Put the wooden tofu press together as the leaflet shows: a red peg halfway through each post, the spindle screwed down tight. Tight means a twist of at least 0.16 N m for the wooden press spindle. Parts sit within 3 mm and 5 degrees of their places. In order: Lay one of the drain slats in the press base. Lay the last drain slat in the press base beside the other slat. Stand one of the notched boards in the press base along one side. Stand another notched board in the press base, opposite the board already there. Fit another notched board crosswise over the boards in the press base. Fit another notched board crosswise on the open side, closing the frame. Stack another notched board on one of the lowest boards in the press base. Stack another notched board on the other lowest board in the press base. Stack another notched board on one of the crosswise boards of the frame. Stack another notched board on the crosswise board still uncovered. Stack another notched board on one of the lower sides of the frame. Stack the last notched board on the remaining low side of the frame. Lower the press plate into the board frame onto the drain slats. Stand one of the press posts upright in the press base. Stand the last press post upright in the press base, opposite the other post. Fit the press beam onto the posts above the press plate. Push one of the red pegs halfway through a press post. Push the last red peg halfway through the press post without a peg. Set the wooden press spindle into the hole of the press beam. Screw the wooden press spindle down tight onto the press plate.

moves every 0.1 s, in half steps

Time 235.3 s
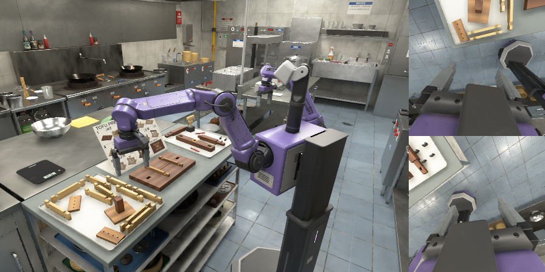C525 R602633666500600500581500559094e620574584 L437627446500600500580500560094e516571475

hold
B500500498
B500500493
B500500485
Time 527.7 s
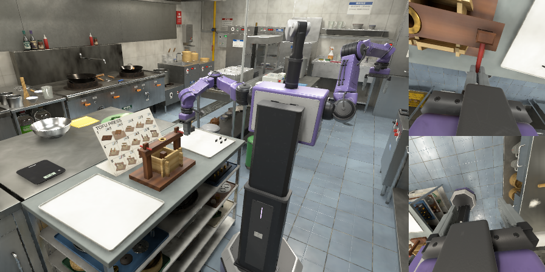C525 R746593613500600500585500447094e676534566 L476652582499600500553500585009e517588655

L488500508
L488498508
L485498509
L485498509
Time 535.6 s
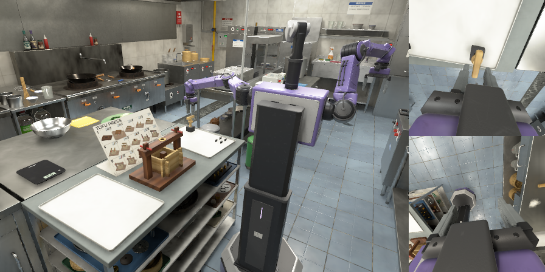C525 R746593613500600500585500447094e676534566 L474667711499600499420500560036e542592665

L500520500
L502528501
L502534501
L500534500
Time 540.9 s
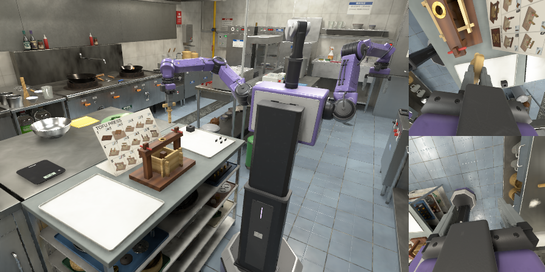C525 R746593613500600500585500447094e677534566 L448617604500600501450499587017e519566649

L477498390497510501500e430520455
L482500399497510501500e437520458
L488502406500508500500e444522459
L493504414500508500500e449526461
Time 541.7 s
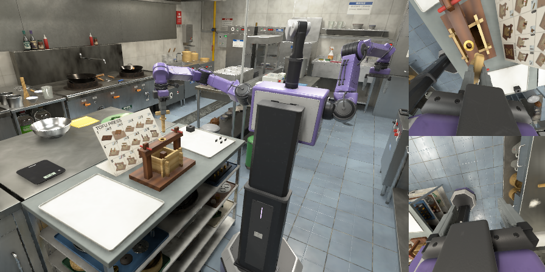C525 R746593613500600500585500447094e677534566 L444618572499600500459500591017e497582634

L495512446500504500500
L497512462
L499512478
L500510489500502500500
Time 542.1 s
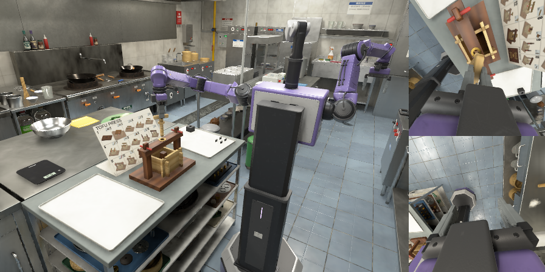C525 R746593613500600500585500447094e677534566 L444621564500600500460500592017e492590628

L502508496
L500504500
hold
L500500500
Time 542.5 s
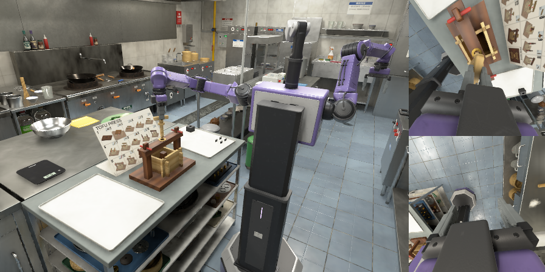C525 R746593613500600500585500447094e677534566 L444622563500600500461500592017e492591628

hold
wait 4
L502500501
hold
hold
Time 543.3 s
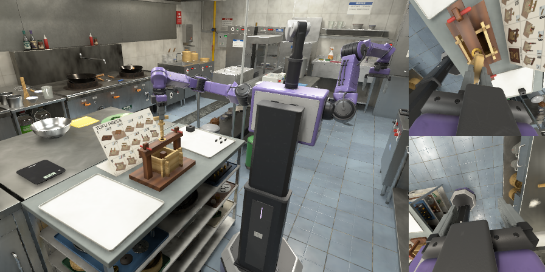C525 R746593613500600500585500447094e677534566 L444622563500600500461500592017e492590628

hold
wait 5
L501502498
L501504498
L499510497
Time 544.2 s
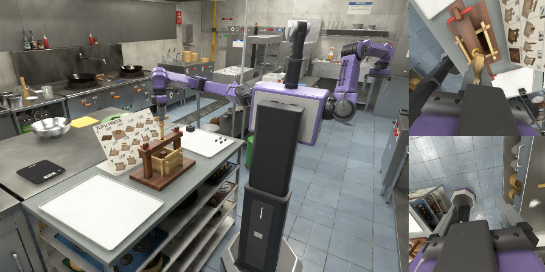C525 R746593613500600500585500447094e677534566 L444622563500600500461500592017e492590628

L499512497
L499514497
L501514498e498504504
L501512498e501506503
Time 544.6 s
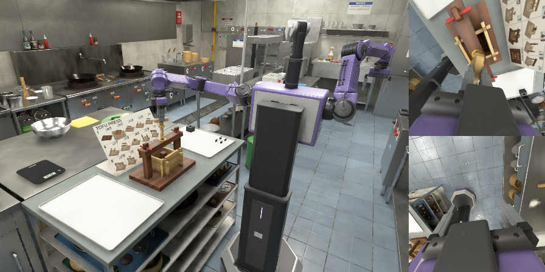C525 R746593613500600500585500447094e677534566 L444625563500600500461500592017e493590628

L501510498e501506503
L500506500
hold
hold
hold
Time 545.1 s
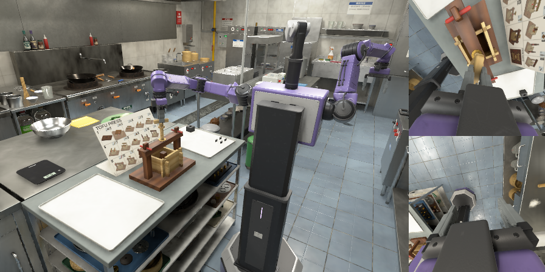C525 R746593613500600500585500447094e677534566 L444626563500600500461500592017e493591629

L501508498
L503514499
L503514499
hold
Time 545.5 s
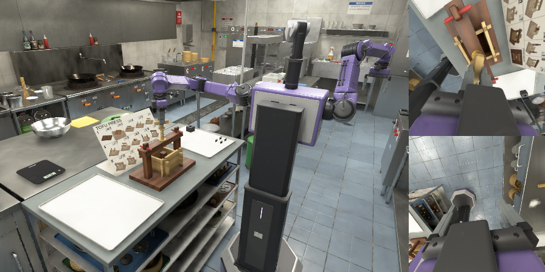C525 R746593613500600500585500447094e677534566 L444628563500600500461500592017e493591629

hold
hold
L500506500
L500514500
L500514500
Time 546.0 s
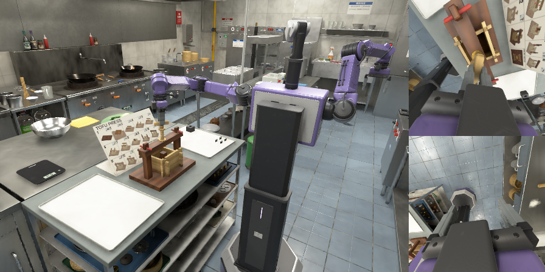C525 R746593613500600500585500447094e677534566 L444629563500600500461500592017e493591629

hold
hold
L502500501
hold
hold
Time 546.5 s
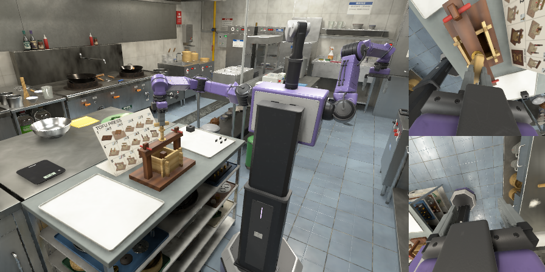C525 R746593613500600500585500447094e677534566 L444630563500600500461500592017e493591630

L500506500
L498512499
hold
hold
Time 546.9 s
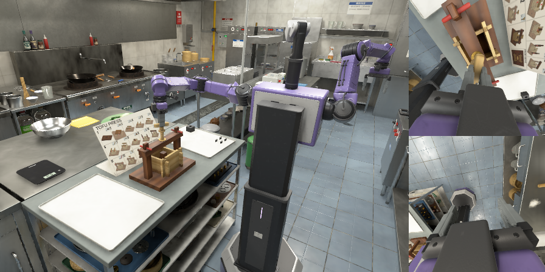C525 R746593613500600500585500447094e677534566 L444632563500600500461500592017e493591630

L500502500
hold
hold
L500508500
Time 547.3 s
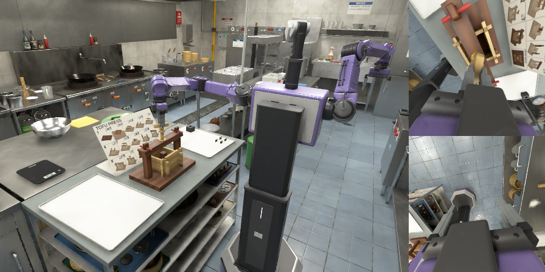C525 R746593613500600500585500447094e677534566 L444632563500600500461500592017e493591630

L502514501
L502514501
hold
hold
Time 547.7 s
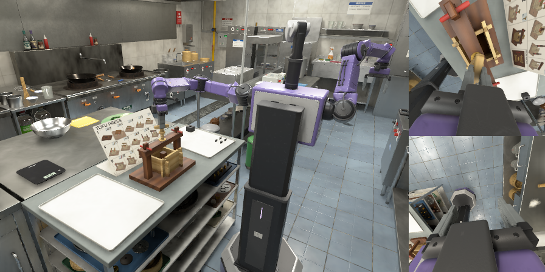C525 R746593613500600500585500447094e677534566 L444634563500600500461500592017e494590630

L501500498
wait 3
L500506500
L500512500
L500512500
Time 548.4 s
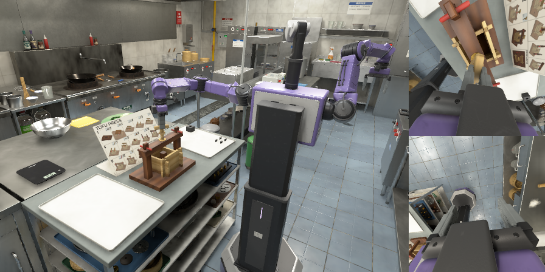C525 R746593613500600500585500447094e677534566 L444635563500600500461500592017e494591630

hold
L498502499
hold
L500500500
L500500500
L500506500
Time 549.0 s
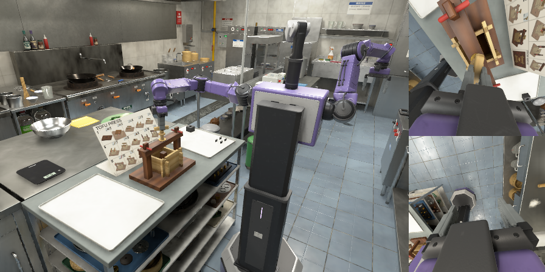C525 R746593613500600500585500447094e677534566 L444636563500600500461500592017e494591630

L500512500
L500512500
hold
hold
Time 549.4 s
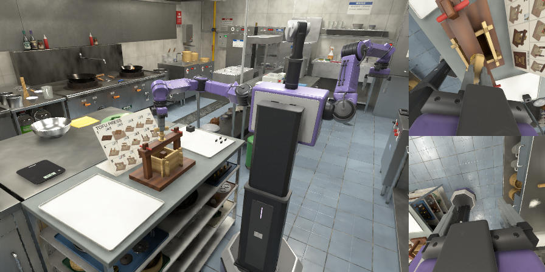C525 R746593613500600500585500447094e677534566 L444638563499600500461500592017e494590631

hold
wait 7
L501502498500508500500
L501502498500518500500
L501502498500530500500
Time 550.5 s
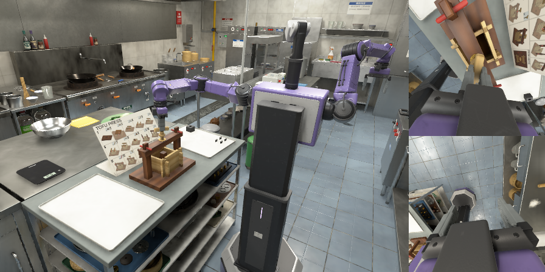C525 R746593613500600500585500447094e677534566 L444638563499600500465500594017e494590631

L500502500500540500500
L500502500498546499500
L500502500498548499500
L500502500498548499500
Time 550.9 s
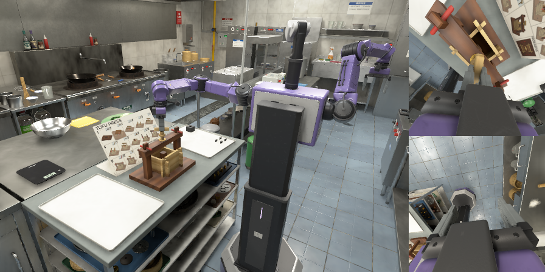C525 R746593613500600500585500447094e677534566 L444638563499600500490500600017e494590631

L500502500500548500500
L500502500498548499500
L500502500498548499500
L500502500498548499500
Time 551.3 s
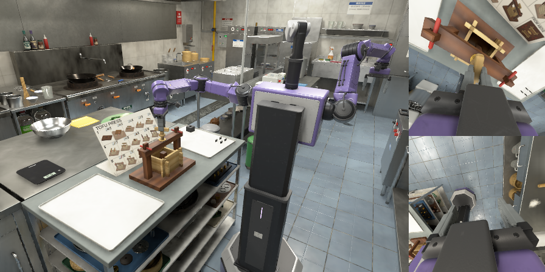C525 R746593613500600500585500447094e677534566 L444638564499600500519500598017e494591631

L501502498498548499500
L501502498498548499500
L501502498498548499500
L500502500498548499500
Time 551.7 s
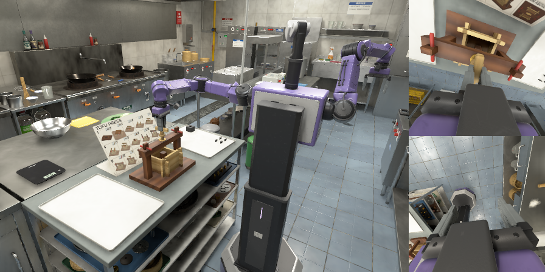C525 R746593613500600500585500447094e677534566 L444638564499600501547500588017e494591631

L500502500498546499500
L500502500498546499500
L500502500498548499500
L500502500498548499500
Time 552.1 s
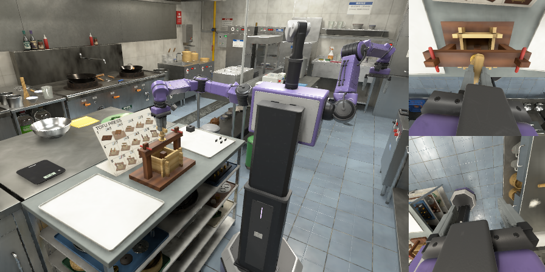C525 R746593613500600500585500447094e677534566 L444638564500600501570500571017e494591631

L500502500498548499500
L500502500498548499500
L500502500498548499500
L500502500497548501500
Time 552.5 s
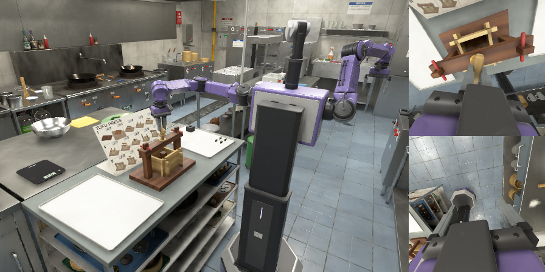C525 R746593613500600500585500447094e677534566 L444638564500600501586500551017e494591630

L500502500497548501500
L500502500497548501500
L500502500498548499500
L500502500498548499500
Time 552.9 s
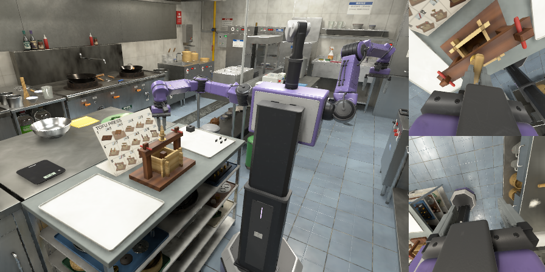C525 R746593613500600500585500447094e677534566 L444638564500600501598500520017e494592631

L500502500497548501500
L500504500497548501500
L500504500497548501500
L500504500497548501500
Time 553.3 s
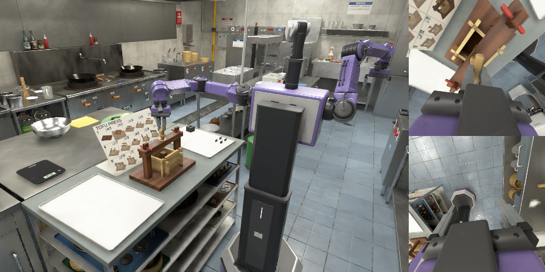C525 R746593613500600500585500447094e677534566 L445638564500600501600500491017e494592630

L500504500497548501500
L500504500497548501500
L500504500497548501500
L500502500497548501500
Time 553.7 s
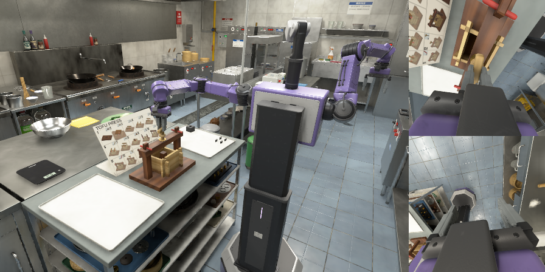C525 R746593613500600500585500447094e677534566 L445638564500600501593500462017e494592630

L500502500497548501500
L500502500497548501500
L498502499497546501500
L498502499497540501500
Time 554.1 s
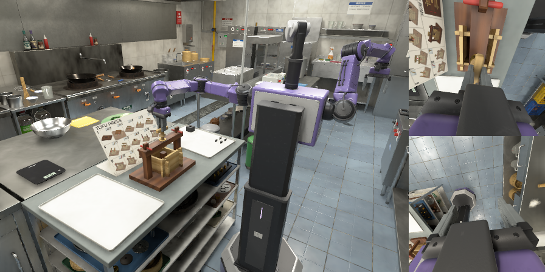C525 R746593613500600500585500447094e677534566 L445638564500600501580500440017e494592630

L499502502497530501500
L499502502497518501500
hold
hold
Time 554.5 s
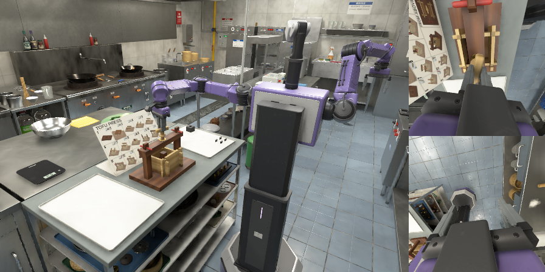C525 R746593613500600500585500447094e677534566 L445638564501600501568500427017e494592631

hold
hold
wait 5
L500502500499500502540
L500502500499500502540
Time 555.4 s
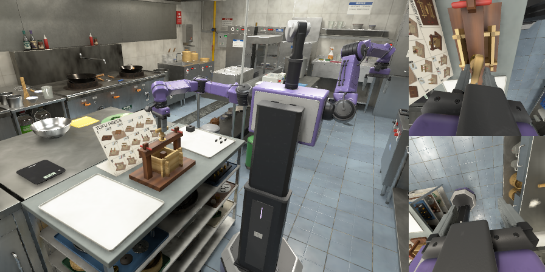C525 R746593613500600500585500447094e677534566 L445639564500600501568500427047e494592631

L498502499497500501540
L498500499498500499537
hold
hold
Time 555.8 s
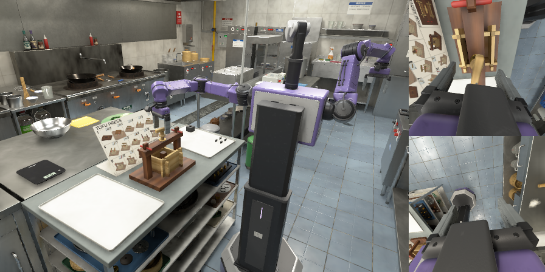C525 R746593613500600500585500447094e677534566 L445639564501600500568499427094e494592631

L500500500500496500500
L500500500500478500500
L500500500500454500500
L500498500499422502500
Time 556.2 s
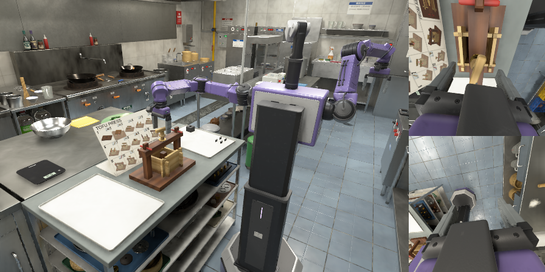C525 R746593613500600500585500447094e677534566 L445639564501600500580499439094e494592631

L500498500499396502500
L500500500500378500500
L500500500502370501500
L500500500502366501500
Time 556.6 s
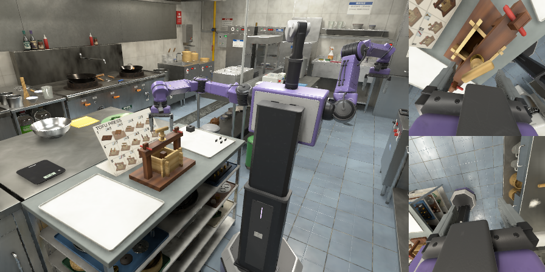C525 R746593613500600500585500447094e677534566 L444639564500600500600500498094e494592631

L500500500500364500500
L500500500500362500500
L500500500500362500500
L500500500500364500500
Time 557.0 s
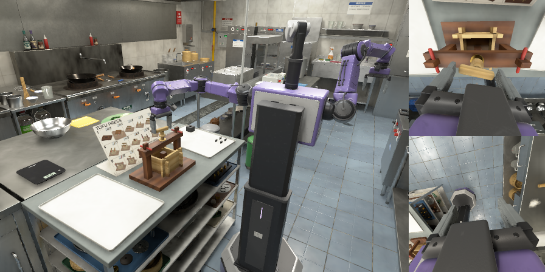C525 R746593613500600500585500447094e677534566 L444639564500600500560500580094e494592631

L500498500502364501500
L500498500502364501500
L501498498500364500500
L501500498500376500500
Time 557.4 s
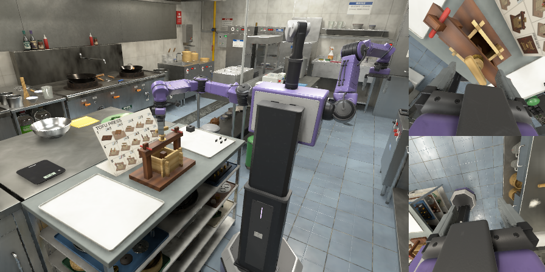C525 R746593613500600500585500447094e677534566 L444638563500600500482500598094e494592631

L501500498500390500500
L500500500500412500500
L500500500500432500500
L500500500500460500500
